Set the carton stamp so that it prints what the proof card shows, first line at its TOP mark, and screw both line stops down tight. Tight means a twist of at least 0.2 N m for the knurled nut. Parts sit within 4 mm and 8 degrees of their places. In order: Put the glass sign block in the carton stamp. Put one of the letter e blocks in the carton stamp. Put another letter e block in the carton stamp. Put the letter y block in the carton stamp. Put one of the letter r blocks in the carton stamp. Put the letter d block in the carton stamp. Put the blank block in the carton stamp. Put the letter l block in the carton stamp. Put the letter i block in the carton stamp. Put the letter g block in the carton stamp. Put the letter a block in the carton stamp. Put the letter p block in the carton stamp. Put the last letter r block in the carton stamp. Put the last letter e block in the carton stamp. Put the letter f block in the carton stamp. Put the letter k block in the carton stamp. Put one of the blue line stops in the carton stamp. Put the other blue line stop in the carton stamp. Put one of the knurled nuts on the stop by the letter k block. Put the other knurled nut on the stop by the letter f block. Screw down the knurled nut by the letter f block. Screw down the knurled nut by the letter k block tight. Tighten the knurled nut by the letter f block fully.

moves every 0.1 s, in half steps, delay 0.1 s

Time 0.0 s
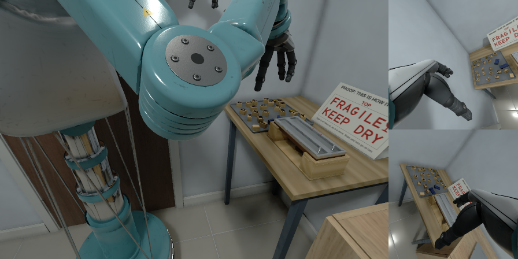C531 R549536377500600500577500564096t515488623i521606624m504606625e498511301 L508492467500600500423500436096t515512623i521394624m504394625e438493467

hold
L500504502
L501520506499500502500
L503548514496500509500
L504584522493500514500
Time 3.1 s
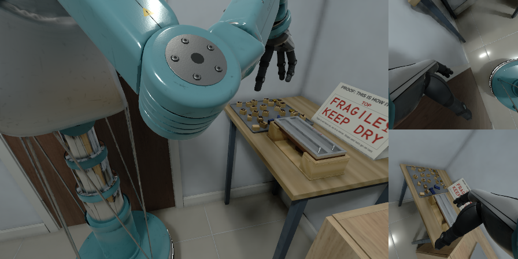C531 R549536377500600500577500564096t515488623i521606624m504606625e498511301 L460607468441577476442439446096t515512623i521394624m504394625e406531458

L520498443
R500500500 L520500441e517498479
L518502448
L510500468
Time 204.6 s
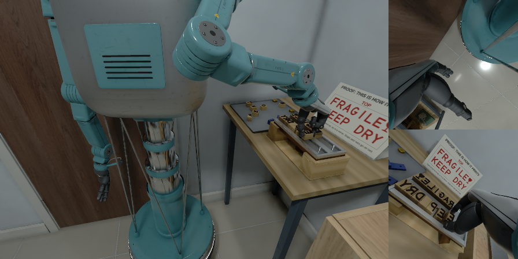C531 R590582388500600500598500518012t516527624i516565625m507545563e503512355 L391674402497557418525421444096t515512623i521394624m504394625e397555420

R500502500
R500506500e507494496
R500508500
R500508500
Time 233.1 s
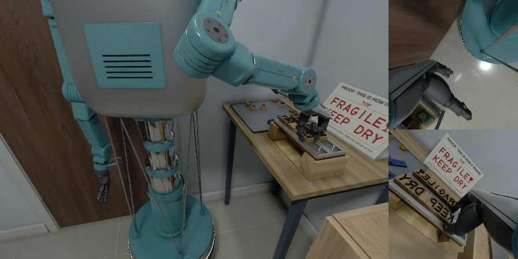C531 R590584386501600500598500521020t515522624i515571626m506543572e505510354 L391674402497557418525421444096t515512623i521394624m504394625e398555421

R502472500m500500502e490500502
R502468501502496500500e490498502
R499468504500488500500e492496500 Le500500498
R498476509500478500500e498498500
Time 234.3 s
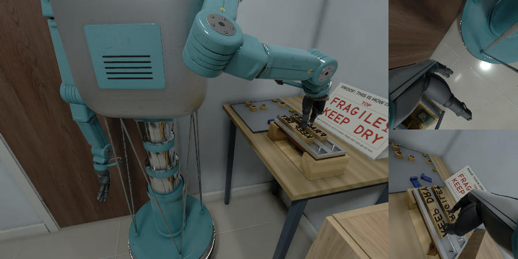C531 R591575394501600500575500566020t515523624i515571626m507543574e509509352 L391674401497557418525421444096t515512623i521394624m504394625e397555419

R501502520500462502500e536500495
R502500522500462502500
R502500522500462500500
R502500516500470500500
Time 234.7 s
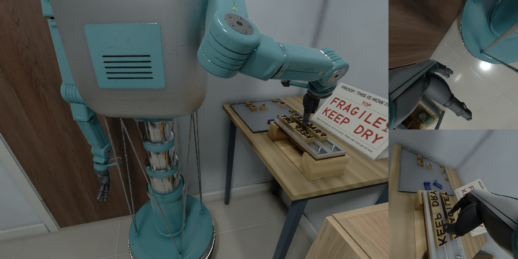C531 R591575399500600500553500585020t515523624i515571626m507543574e517509351 L391674402497557418525421444096t515512623i521394624m504394625e397555419

R500500508500486500500
R499500502500496500500
hold
hold
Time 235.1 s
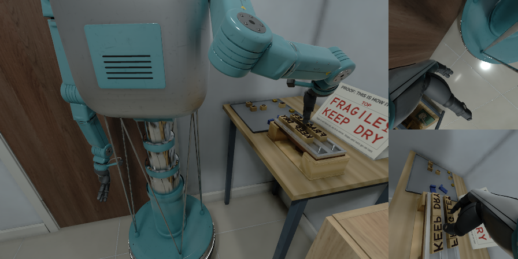C531 R591575401500600500541500591020t515523624i515571626m507543574e521509351 L391674402497557418525421444096t515512623i521394624m504394625e397555419

R502500508500486500500t500495500i500504499e512512505
R500500516500470500500e522530513
R502500522500462500500t500496500e526542520 Le500500502
R502500522500460500500i500502500e527546524
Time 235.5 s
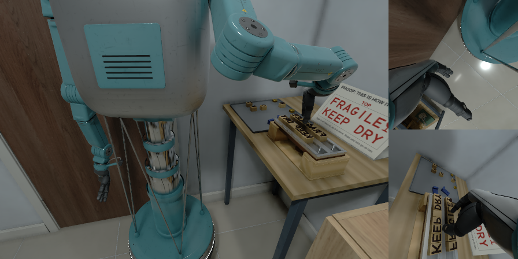C531 R591575403500600500531500595024t515520624i515574625m507543574e523512352 L391674402497557418525421444096t515512623i521394624m504394625e397555419

R502500522498462500500e532544527
R502500524498462500500e534540526
R502500524500462500500
R502500522500462500500
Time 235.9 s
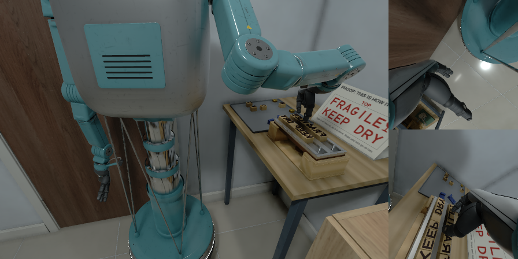C531 R591575408500600500503500600026t515518624i515576625m507543574e529521357 L391674402497557418525421444096t515512623i521394624m504394625e397555420

R502500522500462500500
R502500522500462500500
R502502522500462502500e544508518
R502502522498462500500e540522527 Le499500496
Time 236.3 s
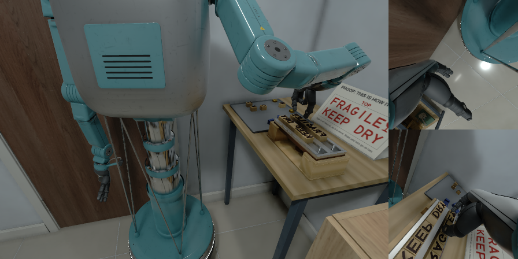C531 R592575412500600500474500597026t515518624i515576625m507543574e538521359 L391674401497557418525421444096t515512623i521394624m504394625e397555420

R504500522498462500500
R503498520500462500500
R503498520500462500500
R502500522500462500500
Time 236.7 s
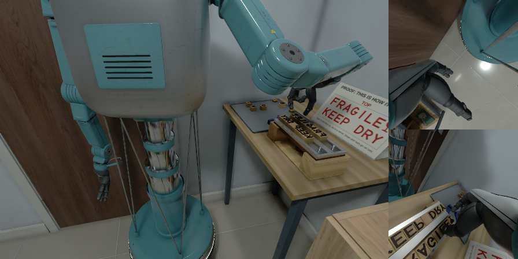C531 R592575417500600500448500586026t515518624i515576625m507543574e547523363 L391674401497557418525421444096t515512623i521394624m504394625e397555420

R502500524500462500500
R502500524500462500500
R502500522498462500500
R501500520500462500500
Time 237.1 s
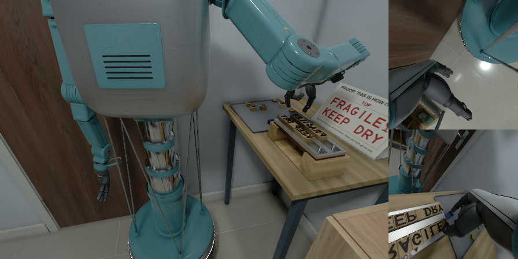C531 R593575422500600500426500567026t515518624i515576625m507543574e557522367 L391674402497557418525421444096t515512623i521394624m504394625e397555420

R501500520500462500500e543484522
R502500522500462500500 Le500500500
R502500522500462500500
R502500522500462500500
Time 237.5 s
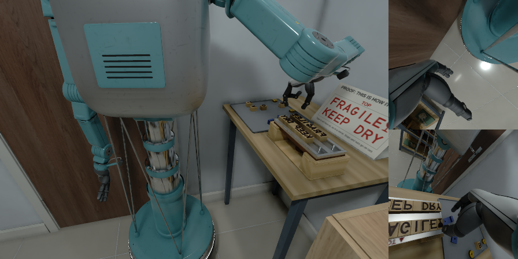C531 R593575426500600500410500544026t515518624i515576625m507543574e566519372 L391674402497557418525421444096t515512623i521394624m504394625e397555421

R502500522500462500500
R502500522500462500500
R502500522500462500500
R500500523498462500500
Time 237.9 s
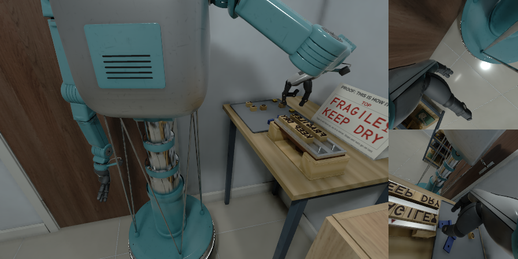C531 R593575431500600500401500517026t515518624i515576625m507543574e573518378 L391674401497557418525421444096t515512623i521394624m504394625e397555420

R502500522500462500500
R501500520500462500500e537472530
R501500520500462500500e541462531
R501502520500462500500
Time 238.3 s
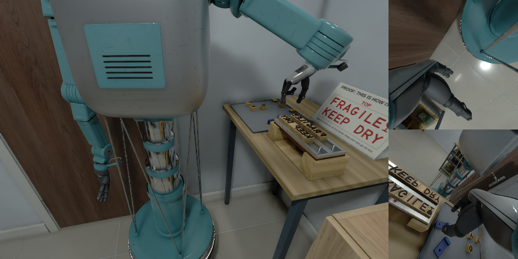C531 R593575436500600500401500488026t515518624i515576625m507543574e580514385 L391674401497557418525421444096t515512623i521394624m504394625e397555420

R502504522500464500500
R502506524500464500500
R502510524500462500500e528476544
R502514524500462500500e533462547 Le500500502
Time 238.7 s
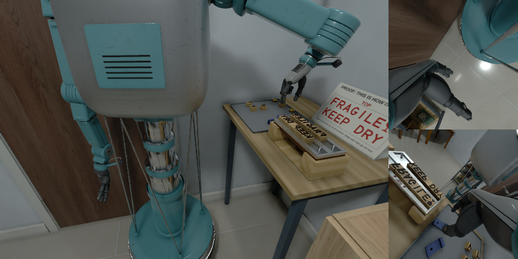C531 R594576440500600499408500462026t515518624i515576625m507543574e587510393 L391674402497557418525421444096t515512623i521394624m504394625e397555420

R500520525500462500500
R498526523500462500500
R500528525502462501500
R502530524502462500500
